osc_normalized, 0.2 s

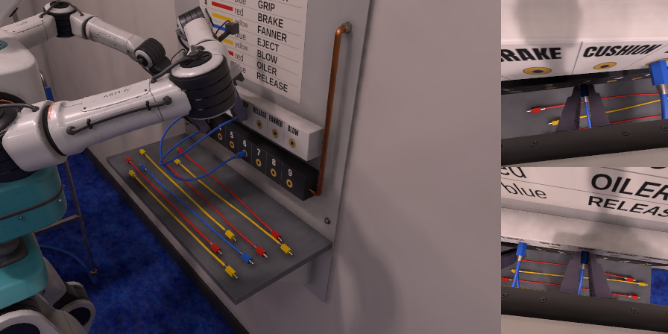R 571 -119 245, 43 0 -90, 0 -100 0, 14. L 571 64 135, 43 -23 -87, 0 -97 26, 15. Camera 7 -901 687, 52 67 -53, 80 -61 1

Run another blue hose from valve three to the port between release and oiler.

[0.001, -0.007, 0.000, -0.008, 0.010, 0.004, 0.56, 0.003, -0.001, -0.006, 0.000, 0.000, 0.000, 0.54]
